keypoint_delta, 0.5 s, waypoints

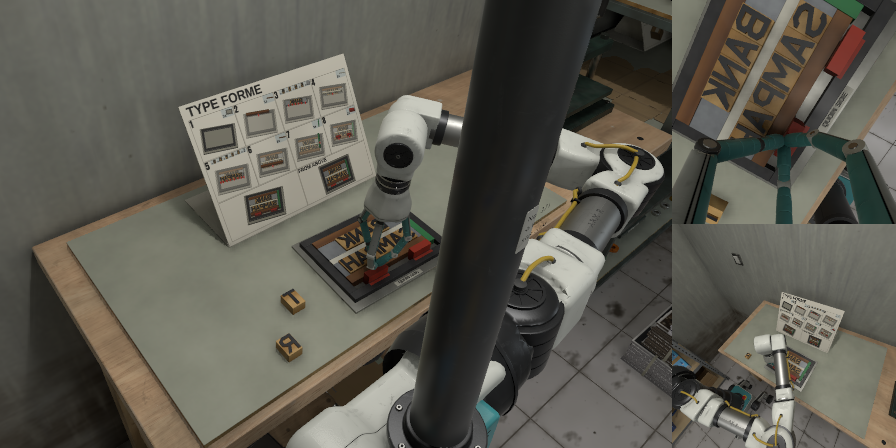R 120 788 768, -4 100 6, 61 7 -79, 0, tips 0 -6 198, 5 3 199, -5 3 199. Base. Camera 854, 4 67 74, 100 -5 0

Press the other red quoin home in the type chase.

R507499491461486548485502517t500490501i508505500m491505500 B500500500
